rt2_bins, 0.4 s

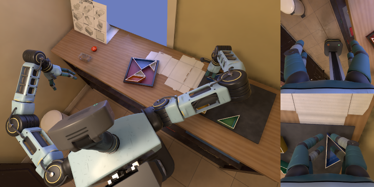R 209 -670 81, 0 0 -100, 53 -85 0, 16, tips 18 -16 131, 19 16 131, -19 16 131, -19 -16 131. L 559 149 269, 0 0 -100, 0 -100 0, 112, tips 19 66 131, 19 -66 131, -19 -66 131, -19 66 131. Base. Camera -87 -140 963, 43 -8 -90, -47 -87 -15

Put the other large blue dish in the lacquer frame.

0 91 108 122 129 129 121 218 128 128 128 128 128 128 128 128 128 128 128 128 128 128 128 128 128 128 0 128 128 128 128 128 128 128 128 128 128 128 128 128 128 128
